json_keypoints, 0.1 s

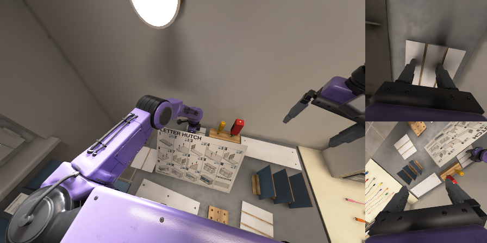R 379 -260 488, 0 0 -100, 50 87 0, 94. L 572 63 33, -1 0 -100, 100 -1 -1, 51. Base. Head 14 52. Camera 123 18 749, 60 15 -79, 24 -97 0
{"right": {"points": [379.0, -260.1, 608.4, 350.9, -309.9, 488.5, 407.7, -211.0, 488.4]}, "left": {"points": [572.7, 63.5, 152.6, 607.5, 62.5, 32.3, 536.1, 63.5, 32.9]}, "base": [0.0, 0.0, 0.000], "head": [0.246, 0.908]}

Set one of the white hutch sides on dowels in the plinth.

{"right": {"points": [378.9, -259.9, 608.5, 350.8, -309.6, 488.6, 407.6, -210.8, 488.4]}, "left": {"points": [572.7, 63.5, 150.5, 607.6, 62.5, 30.2, 536.2, 63.5, 30.7]}}
